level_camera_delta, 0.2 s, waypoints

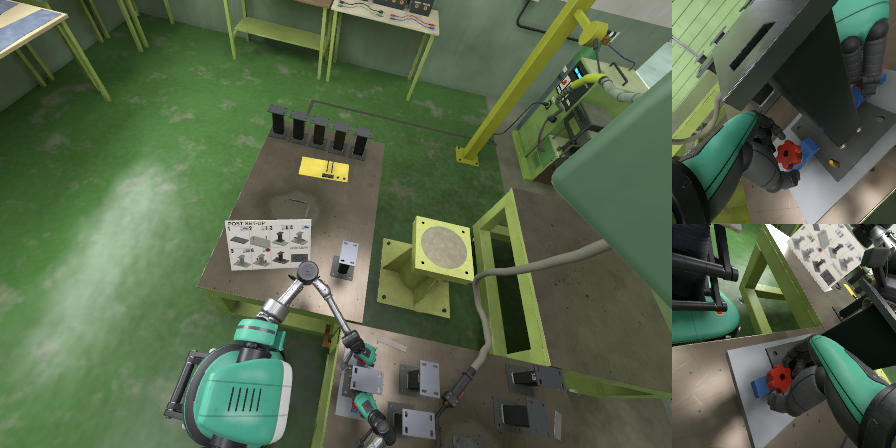R 288 1407 -22, 0 100 1, -51 -1 86, 35, tips 15 13 124, 15 81 125, 6 43 74, -10 40 66, -22 39 59. L 322 1404 148, 1 100 0, -90 1 43, 34, tips 15 -13 124, 15 -81 125, 6 -44 74, -10 -40 66, -21 -39 59. Base. Camera 1475, 12 84 53, 99 -14 0

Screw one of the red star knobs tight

R500500500500501500493t500507500i500493500m500500499r500500500l501500499 L499500500500501500493t500493500i500507500m500500500r500500500l500500500 B500500500
